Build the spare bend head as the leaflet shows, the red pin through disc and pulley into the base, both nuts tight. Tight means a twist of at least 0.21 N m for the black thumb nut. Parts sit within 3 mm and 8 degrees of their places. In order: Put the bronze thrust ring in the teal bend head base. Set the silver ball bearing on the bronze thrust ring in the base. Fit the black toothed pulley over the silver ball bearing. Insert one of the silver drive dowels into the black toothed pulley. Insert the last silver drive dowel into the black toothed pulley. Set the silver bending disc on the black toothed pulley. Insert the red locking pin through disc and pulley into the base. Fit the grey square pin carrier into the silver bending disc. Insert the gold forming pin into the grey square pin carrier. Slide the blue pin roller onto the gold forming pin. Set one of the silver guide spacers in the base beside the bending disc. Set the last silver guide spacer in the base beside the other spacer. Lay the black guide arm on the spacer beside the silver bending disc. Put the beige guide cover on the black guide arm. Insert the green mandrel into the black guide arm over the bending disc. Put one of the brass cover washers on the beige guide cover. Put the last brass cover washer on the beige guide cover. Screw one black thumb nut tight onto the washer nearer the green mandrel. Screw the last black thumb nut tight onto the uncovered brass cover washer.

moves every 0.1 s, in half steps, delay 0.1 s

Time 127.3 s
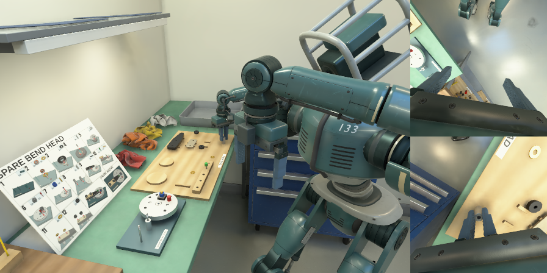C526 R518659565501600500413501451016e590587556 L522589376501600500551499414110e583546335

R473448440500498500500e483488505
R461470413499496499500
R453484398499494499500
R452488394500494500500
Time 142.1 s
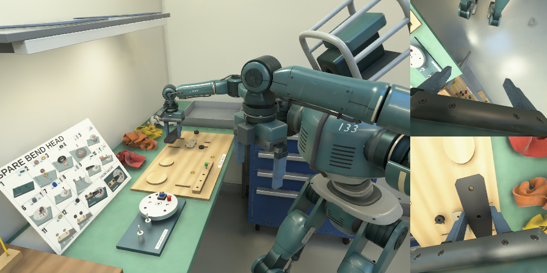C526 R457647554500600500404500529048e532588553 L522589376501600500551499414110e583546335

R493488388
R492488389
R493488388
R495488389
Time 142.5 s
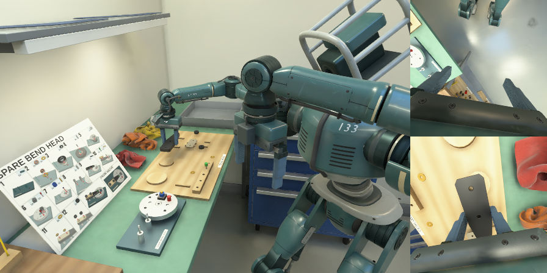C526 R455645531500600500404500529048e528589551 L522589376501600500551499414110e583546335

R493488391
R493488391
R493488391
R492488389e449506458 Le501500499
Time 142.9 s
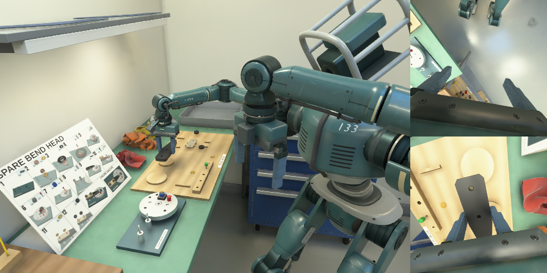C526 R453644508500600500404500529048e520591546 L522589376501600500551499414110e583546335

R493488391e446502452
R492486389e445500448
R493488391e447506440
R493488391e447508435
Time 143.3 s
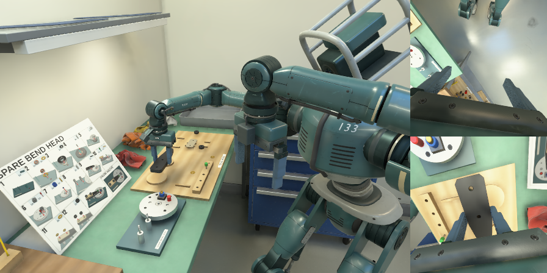C526 R451642486500600500404500529048e509592536 L522589376501600500551499414110e583546335

R493488391e448508428
R493488391e451502425
R493488391e454496419
R493488391500500500500
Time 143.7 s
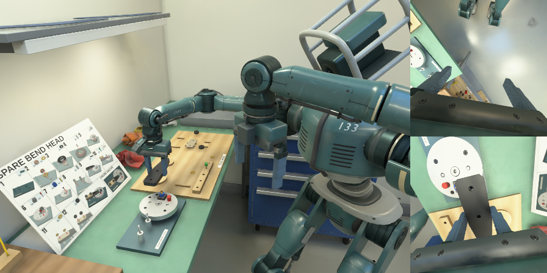C526 R449641463500600500404500529048e498594522 L522589376501600500551499414110e583545335

R493486391
R492488392
R492488392
R493490391
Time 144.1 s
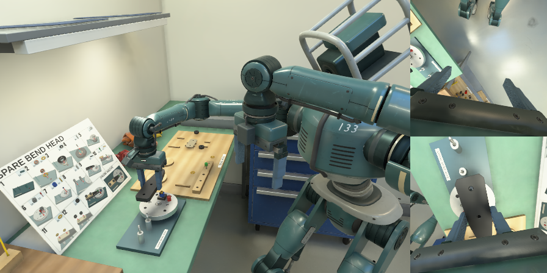C526 R447640440501600500404501529048e490593503 L522589376501600500551499414110e583546335

R493494397501498501500
R497512424
R498530458
R499526484
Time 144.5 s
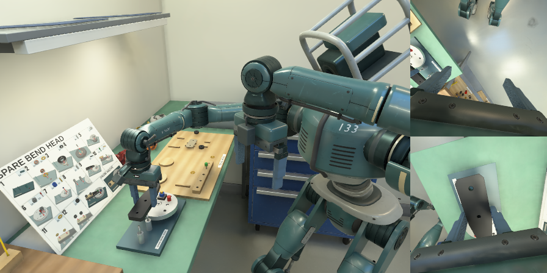C526 R445641421500600501404500528048e487593483 L522589376501600500551499414110e583546335

R499508496
hold
hold
hold
hold
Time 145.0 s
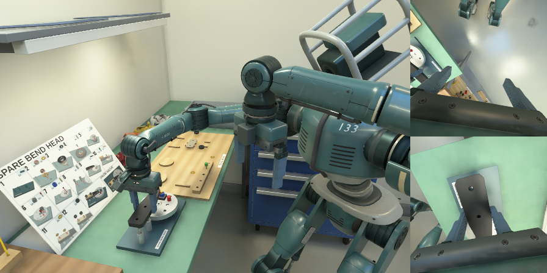C526 R445644420500600501404500528048e487595481 L522589376501600500551499414110e583546335

hold
hold
R501492501
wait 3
R500496500
R500500500
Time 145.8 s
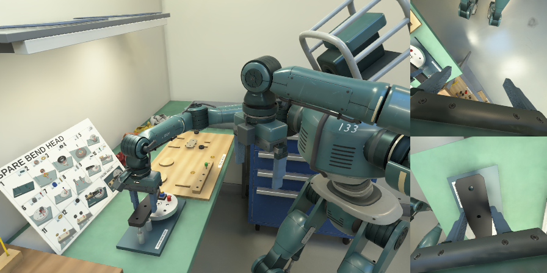C526 R445644420500600501404500528048e487595482 L522589376501600500551499414110e583546335

R501504499
R503506500
R501506501
R501506501501500499500
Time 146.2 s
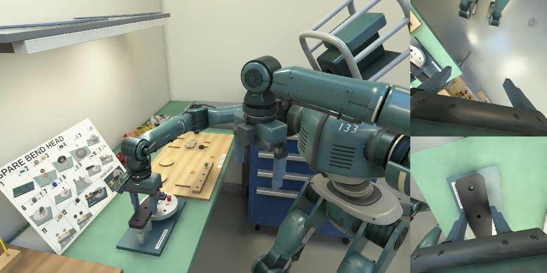C526 R445646420500600501404500528048e487595481 L522589376501600500551499414110e583546335

R500504500
R501502499
R501500501
R501502501
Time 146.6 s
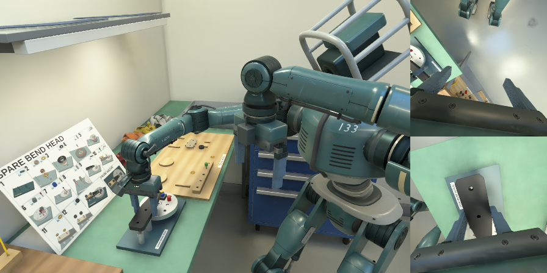C526 R445648420501600502404500528048e488596481 L522589376501600500551499414110e583546335

R500504500
R501504499
R501504499
R500504500
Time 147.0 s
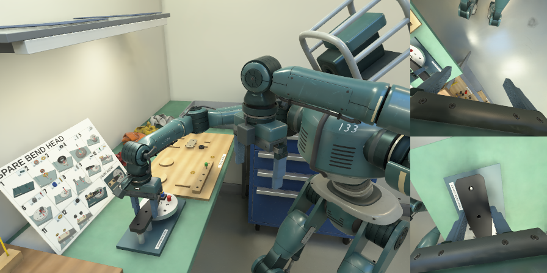C526 R445650420501600502404500528048e488597481 L522589376501600500551499414110e583546335

R500506500
R500506500
R501506499
R501504499
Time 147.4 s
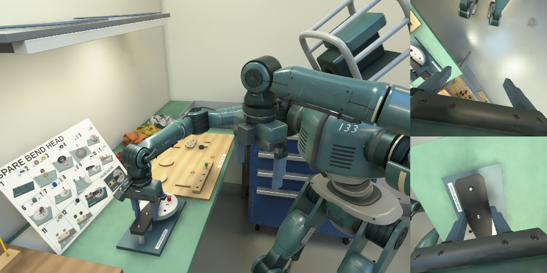C526 R445652420501600502404500528048e488598481 L522589376501600500551499414110e583546335

R500506500
R500506500
R501504499
R501500499
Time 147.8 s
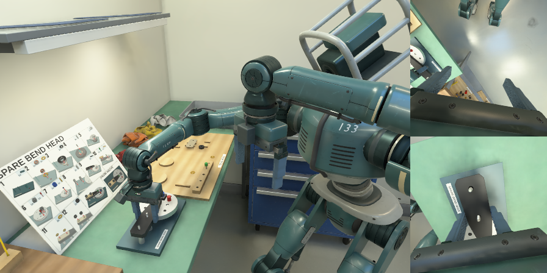C526 R445654420501600502404500528048e488599481 L522589376501600500551499414110e583546335

R501500499
hold
hold
hold
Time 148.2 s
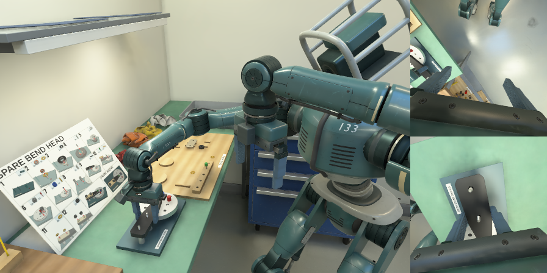C526 R445655420500600501404500528048e488599481 L522589376501600500551499414110e583546335

R500496500500500500500
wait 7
R500500500500500500510
R500500500500500500508
R501502501
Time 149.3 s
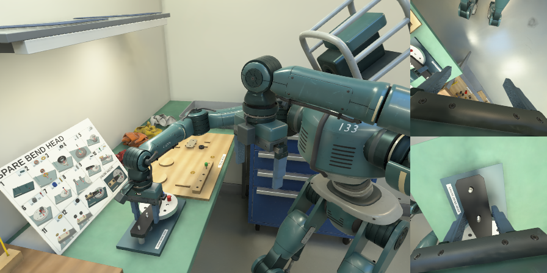C526 R445654420500600501404500528057e488599481 L522589376501600500551499414110e583546335

hold
hold
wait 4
R500502500
hold
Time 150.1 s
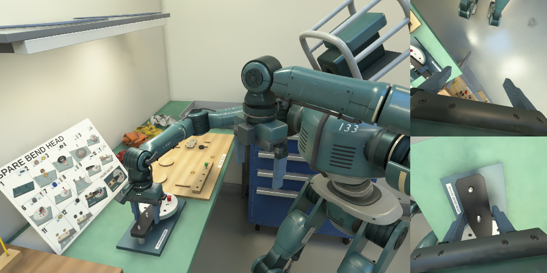C526 R445655420500600501404500528056e488599481 L522589376501600500551499414110e583546335

hold
hold
R500468500
R500432500503500500500
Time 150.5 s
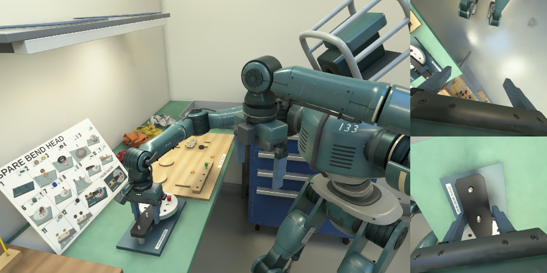C526 R445655420501600501404500528056e488600481 L522589376501600500551499414110e583546335

R501402507
R504400518500500500489
R510426554
R519464587
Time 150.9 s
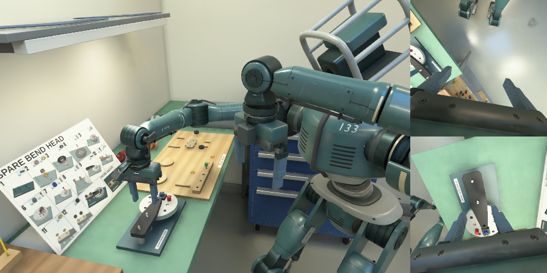C526 R446635423500600501404500528048e487592483 L522589376501600500551499414110e583546335

R521496610
R525510614
R525518614
R525520614
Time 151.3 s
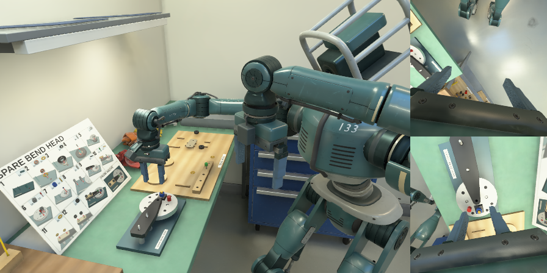C526 R451634445500600501404500528045e490592503 L522589376501600500551499414110e583546335

R524518615
R525518614
R525518614
R524518612
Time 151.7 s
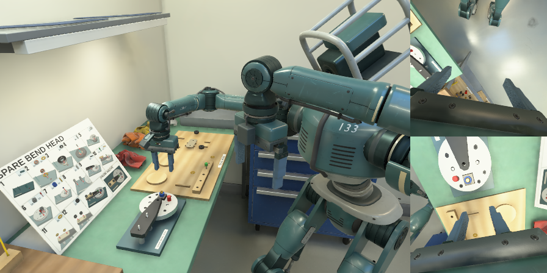C526 R456638469500600501404500528045e500593525 L522589376501600500551499414110e583546335

R524516612
R524516612
R524516612
R524518612
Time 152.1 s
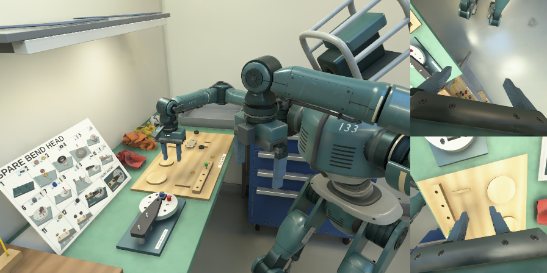C526 R462641492500600501404500528045e514592541 L522589376501600500551499414110e583546335

R524518612
R524516612
R521516612499502501500e571490537
R522516614
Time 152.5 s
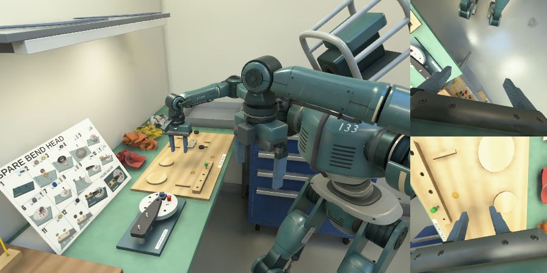C526 R467645516500600501404500528045e530589552 L522589376501600500551499414110e583546335

R524516612
R524516612
R522518614
R522516614
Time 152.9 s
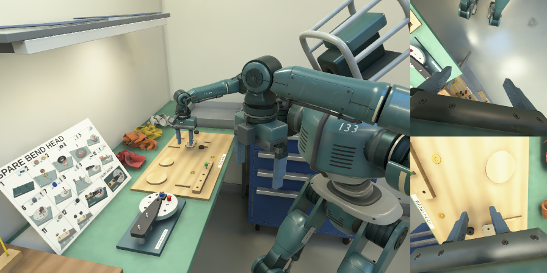C526 R472648539500600500404500529045e543586557 L522589376501600500551499414110e583546335

R522516614e532500508
R522518608e528506506
R517530585
R513540557
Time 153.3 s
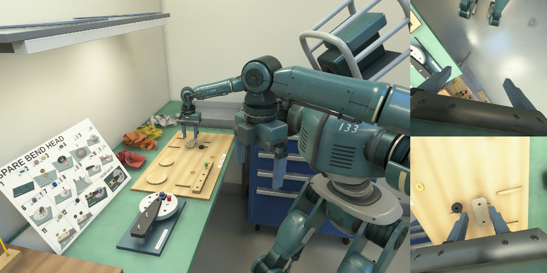C526 R477652562500600500404500529045e551586559 L522589376501600500551499414110e583546335

R505528526
R501510507
hold
R500500500
hold
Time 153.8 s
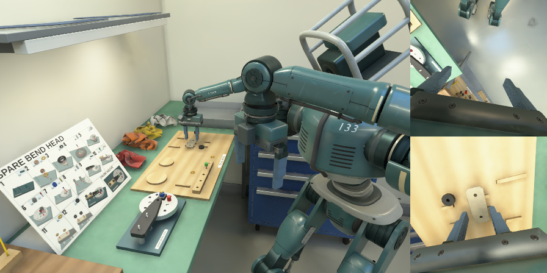C526 R479657567500600500404500529045e551586559 L522589376501600500551499414110e583546335

hold
R500502500
R500506500
R499510501
R499512501
R499512501
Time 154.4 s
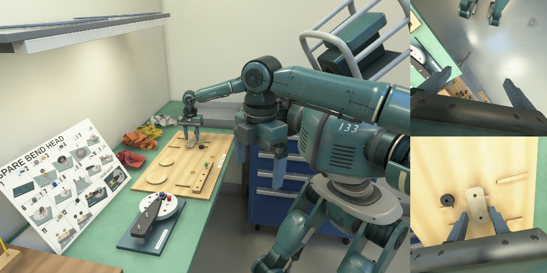C526 R478658567500600500404500529045e551586559 L522589376501600500551499414110e583546335

R500510500
R500510500
R500512500
R500510500
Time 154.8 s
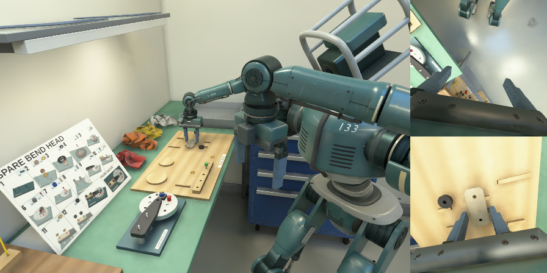C526 R478661567500600500404500529045e550586558 L522589376501600500551499414110e583546335

R500508500
R500506500
R500506500
R500506500
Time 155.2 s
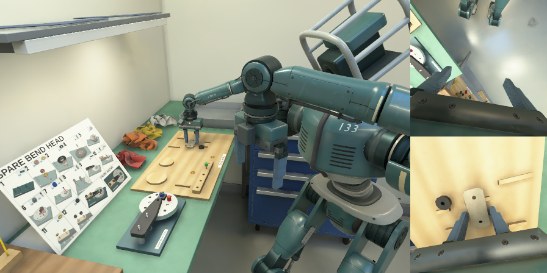C526 R478662568500600500404500529045e550587558 L522589376501600500551499414110e583546335

R500500500
hold
hold
hold
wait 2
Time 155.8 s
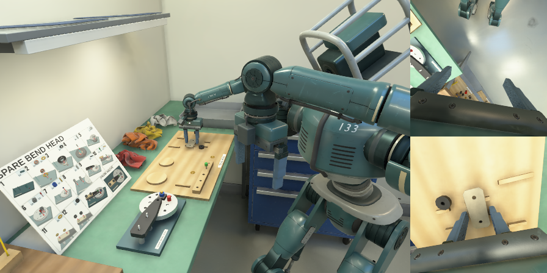C526 R478662568500600500404500529045e550587558 L522589376501600500551499414110e583546335

hold
R500500500500500500460
R500500500500500500460
R499500499500500500460
R500502500500500500490
R500502500500500500490
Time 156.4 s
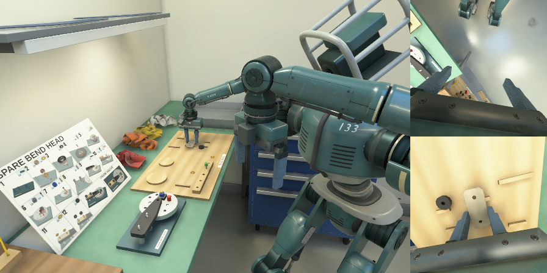C526 R478662567500600500404500529037e550586558 L522589376501600500551499414110e583546335

R500502500500500500490
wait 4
R499470499
R497438491
R493426463
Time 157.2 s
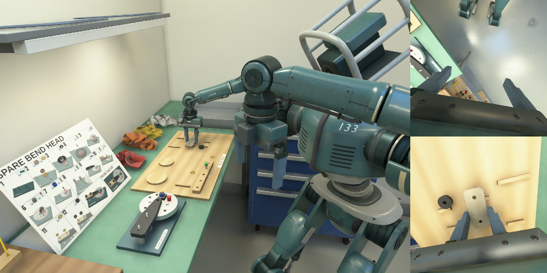C526 R478658567500600500404500529037e550586558 L522589376501600500551499414110e583546335

R486438430
R480462406
R479482393499498499500e473508495
R479494390
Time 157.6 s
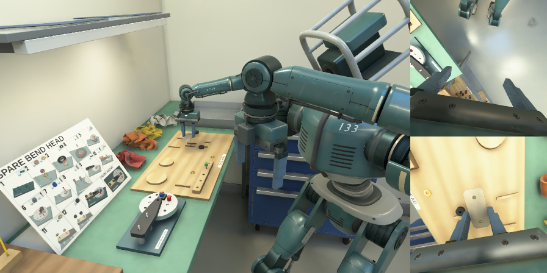C526 R475647552500600501404500529037e550584558 L522589376501600500551499414110e583546335

R478494389
R478496389
R478494389
R479494390
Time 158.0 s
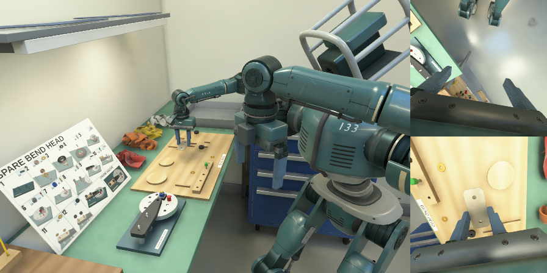C526 R470646529500600500404500528037e541586556 L522589376501600500551499414110e583545335

R479494390
R476494390
R478494389
R478494389
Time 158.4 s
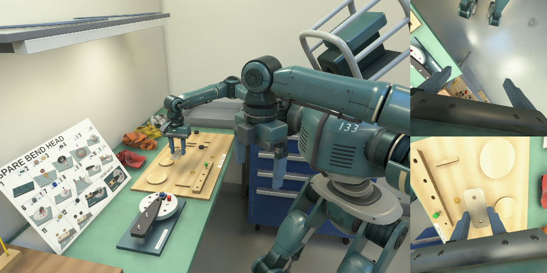C526 R464645506500600500404500528037e528589550 L522589376501600500551499414110e583545335

R478494392
R478494392
R476494390
R476494390e433510426
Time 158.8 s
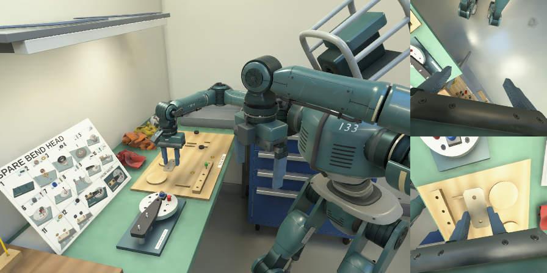C526 R459644483500600500404500528037e512593539 L522589376501600500551499414110e583545335

R479494390e440502425
R478492389
R476494390
R476494390
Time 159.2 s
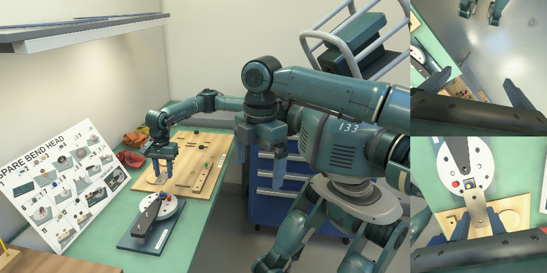C526 R454642460500600500404500528037e499594523 L522589376501600500551499414110e583546335

R476494390
R478492389
R478494389497498500500
R476494390
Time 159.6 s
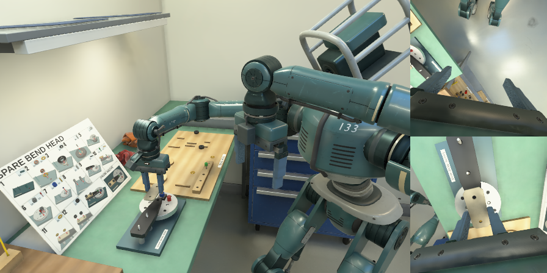C526 R449641437501600500404500528037e490595502 L522589376501600500551499414110e583545335

R478498395
R483512417
R489526445
R494524476
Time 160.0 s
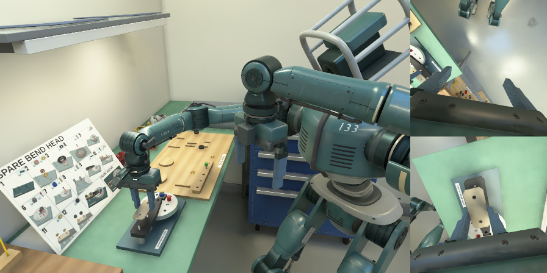C526 R445642418501600500404501527037e487594481 L522589376501600500551499414110e583545335

hold
hold
R500500500
hold
hold
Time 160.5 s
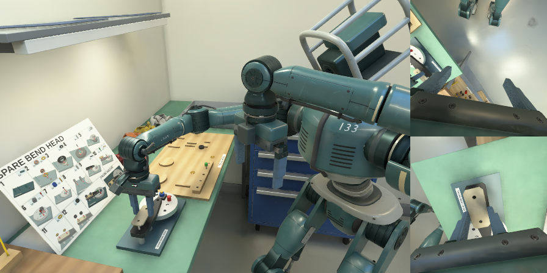C526 R445644416500600499404501527037e488595477 L522589376501600500551499414110e583546335

hold
R500502500
R499506501
R497510500
R497512500501502501500
R499512499
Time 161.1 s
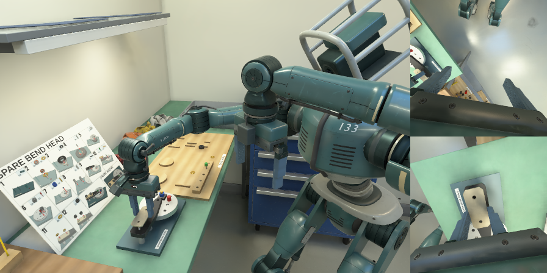C526 R444645416500600499404501527037e488596477 L522589376501600500551499414110e583546335

R500510500
R500508500
R500506500
R500506500
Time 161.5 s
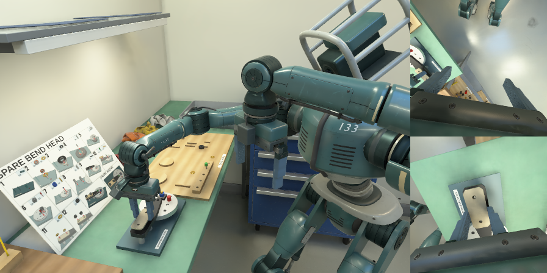C526 R444648416500600500404500528037e488597477 L522589376501600500551499414110e583546335

R500506500
R500510500
R500510500
R500510500
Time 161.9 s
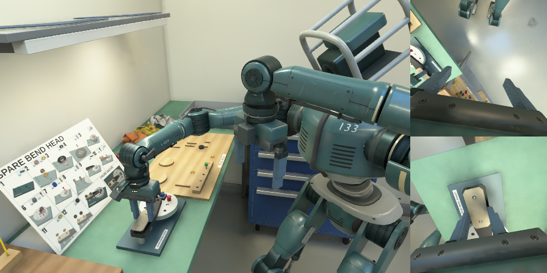C526 R444649416500600500404500528037e488597477 L522589376501600500551499414110e583546335

R500510500
R500508500
R500508500
hold
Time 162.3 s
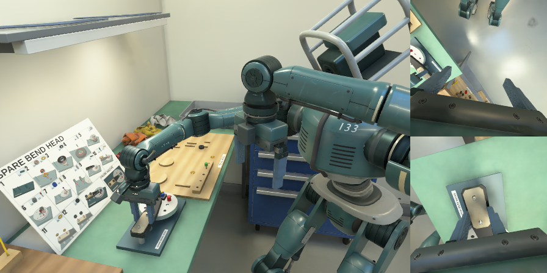C526 R444651416500600500404500528037e488598477 L522589376501600500551499414110e583546335

hold
hold
R500500500
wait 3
R500500500500500500510
R500500500500500500509
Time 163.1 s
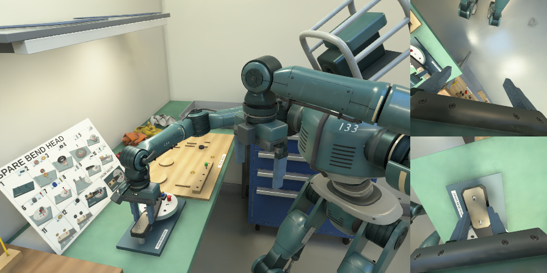C526 R444651416500600500404500528037e488598477 L522589376501600500551499414110e583546335

hold
hold
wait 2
R500472500
R501442504500498500484
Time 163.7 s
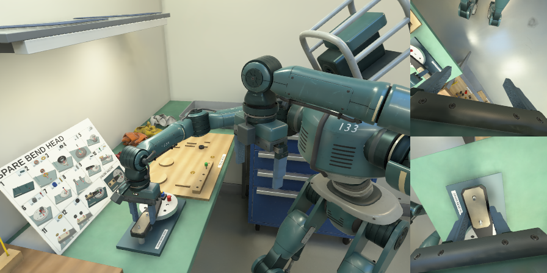C526 R444651416500600500404500528046e488598477 L522589376501600500551499414110e583546335

R512424522500494500500
R526430545500490500500
R538456569500486500500
R547488588501480499500
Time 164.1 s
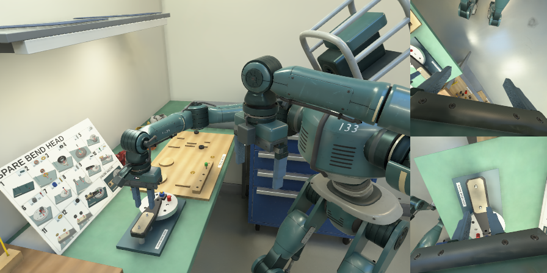C526 R447638420500600500403500524030e487593483 L522589376501600500551499414110e583546335

R554506595500478497500
R555510596500478497500
R555512596501478499500
R555512596501478499500
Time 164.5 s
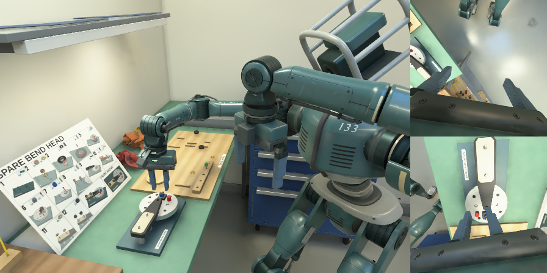C526 R457637438500600500401500510030e491594505 L522589376501600500551499414110e583546335

R554510595500478497500
R554510595500476497500
R554512595501476499500
R554512595500478500500
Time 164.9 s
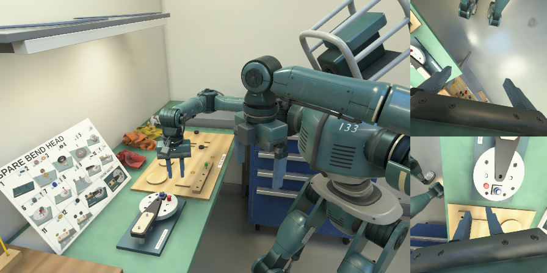C526 R468639458500600500400500494030e500594525 L522589376501600500551499414110e583546335

R555510596500478500500
R554508595500478497500
R553510593500478497500
R551510592501478499500
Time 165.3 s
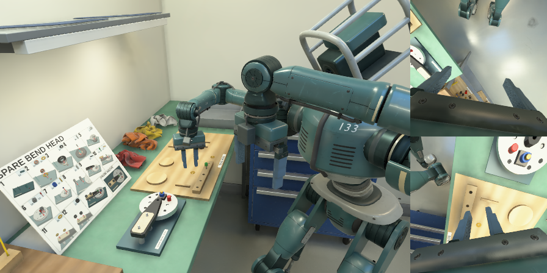C526 R480641478500600500402500478030e517591543 L522589376501600500551499414110e583546335

R553512593501478499500
R548516586500480500500e602482547
R535530563500486500500
R520540536500492500500
